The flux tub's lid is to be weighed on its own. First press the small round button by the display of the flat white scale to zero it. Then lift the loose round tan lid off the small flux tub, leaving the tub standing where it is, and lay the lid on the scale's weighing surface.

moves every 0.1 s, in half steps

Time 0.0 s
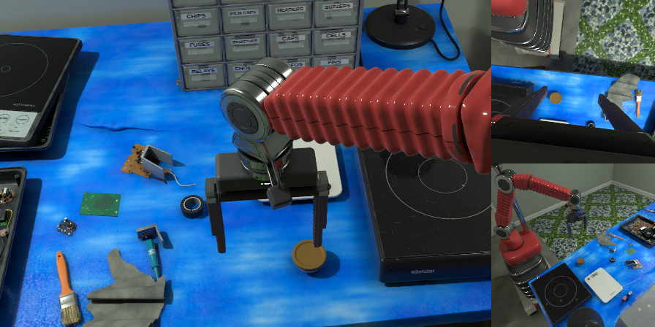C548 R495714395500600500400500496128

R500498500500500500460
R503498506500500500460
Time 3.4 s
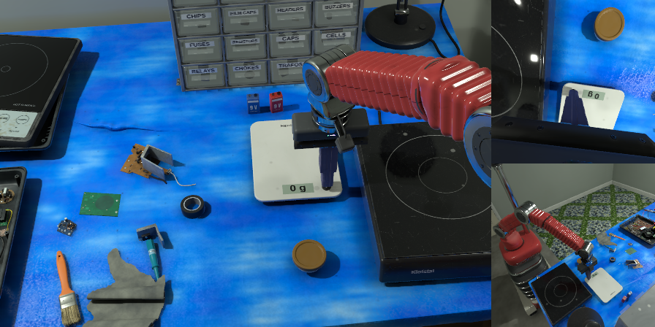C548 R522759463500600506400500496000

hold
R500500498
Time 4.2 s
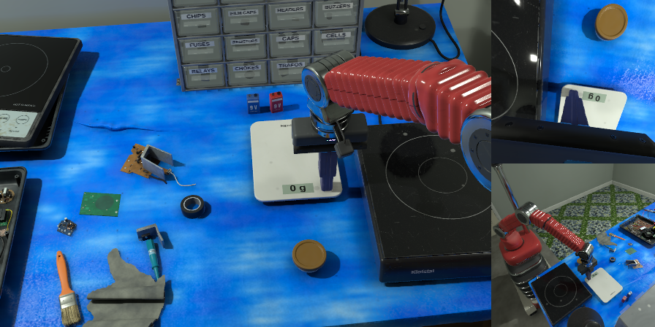C548 R522762463500600506400500496000

R500504500
R500506500
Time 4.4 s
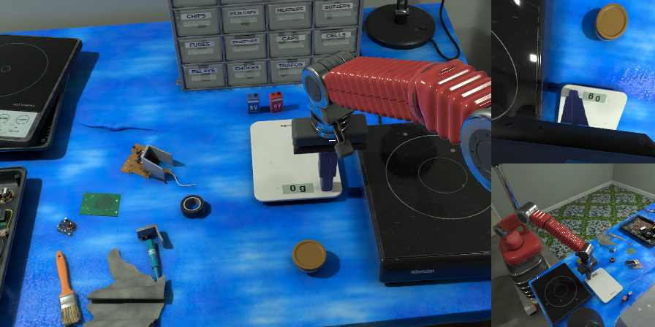C548 R522762463500600506400500496000

R500498500
hold
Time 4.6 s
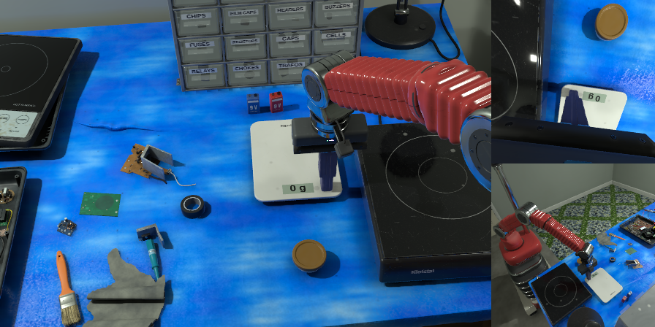C548 R522762463500600505400500496000

hold
hold
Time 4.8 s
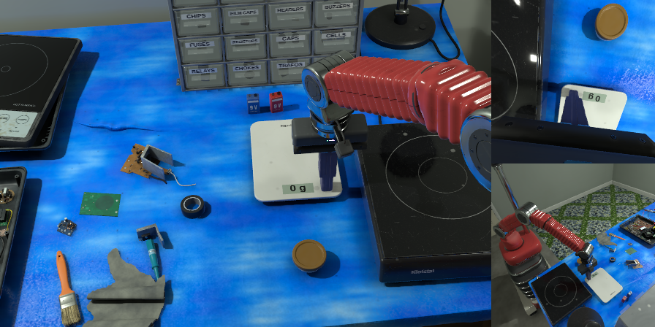C548 R522762463500600505400500496000

hold
hold
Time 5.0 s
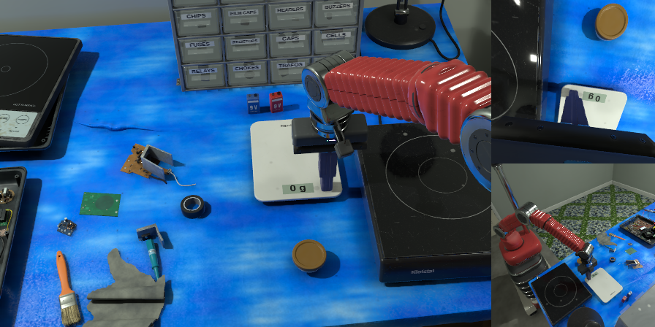C548 R522762463500600506400500496000

R500486498
R501472494502500500540
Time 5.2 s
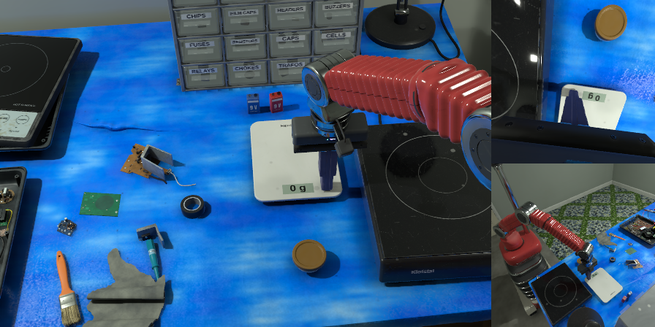C548 R522760462500600506400500496000

R496456483502500502540
R490446467500500502540
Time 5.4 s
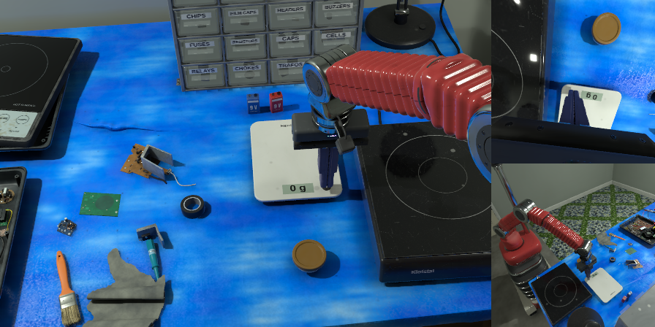C548 R522755460499600506400499496005

R483454439500500500540
R478468417500500500540
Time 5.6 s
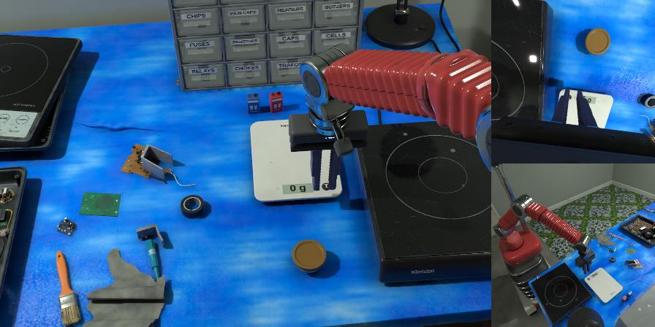C548 R519751453499600507400499496023

R476482404500500500540
R476492402500500500540
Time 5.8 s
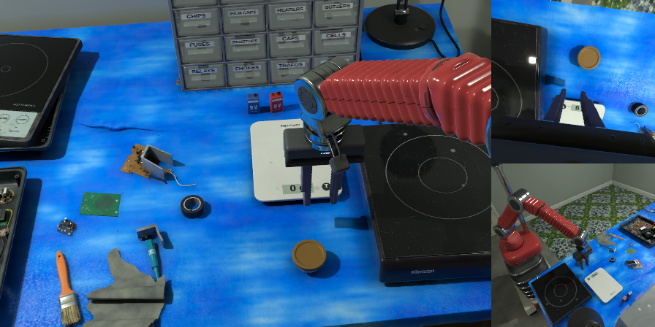C548 R517750442499600507400499496041

R475500406498500500540
R479502413498500500538
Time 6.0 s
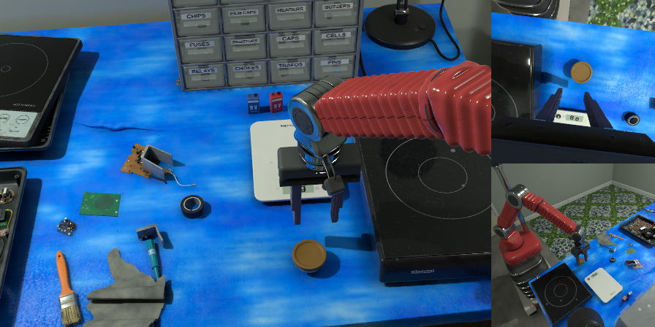C548 R514751432499600507400499496059

R483508427
R487510444
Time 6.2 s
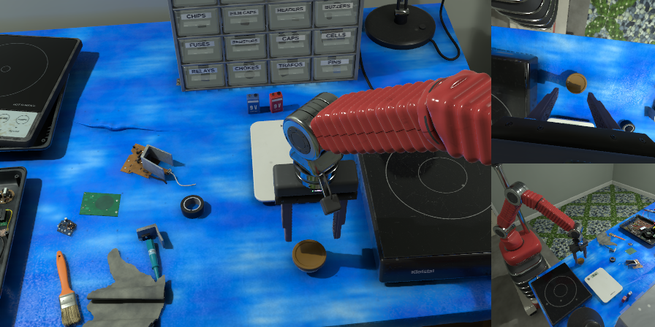C548 R513752425499600507400499496077

R492514467
R494512483
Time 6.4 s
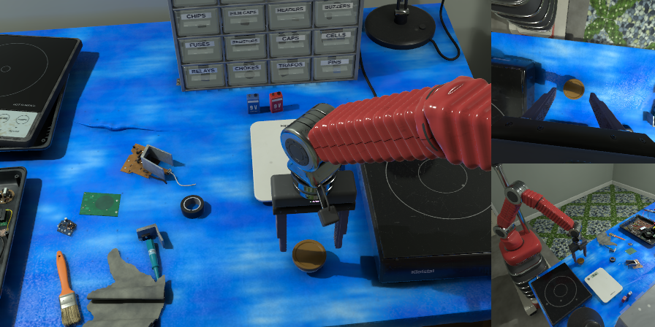C548 R512754422499600507400499496083

R499508494
hold
